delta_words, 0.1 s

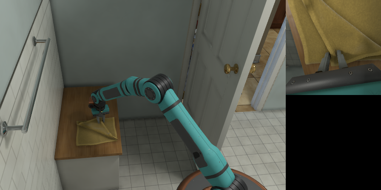R -220 1329 1326, 0 100 0, -93 0 -36, 24. Camera 1784, 3 63 77, 100 -5 0

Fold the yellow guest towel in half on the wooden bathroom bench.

R left 1 up 1 close 10
